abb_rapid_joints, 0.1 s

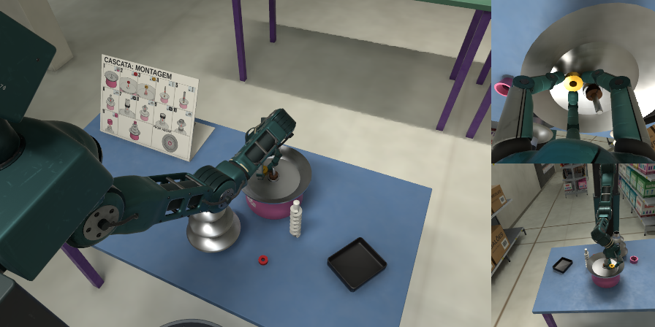R joints 15 42 56 40 -97 94, 597 -69 835, 0 -1 -100, -24 -97 1, 31, tips 0 -25 151, 21 12 151, -20 12 151. Torso joints 659. Camera -119 -413 1781, 57 32 -75, 42 -91 -7
MoveAbsJ [15.2,42.1,56.0,40.0,-96.9,94.4], vmax, fine, tool0;
g_MoveTo 31.4;
Set_thumb [0.0,-24.5,150.5];
Set_index [21.1,12.2,150.8];
Set_middle [-20.0,11.5,150.7];
Set_torso [658.9];

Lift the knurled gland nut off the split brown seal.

MoveAbsJ [15.1,41.8,59.6,40.2,-98.5,97.7], vmax, fine, tool0;
g_MoveTo 37.1;
Set_thumb [0.0,-27.5,150.4];
Set_index [23.6,13.9,150.7];
Set_middle [-22.3,13.2,150.6];
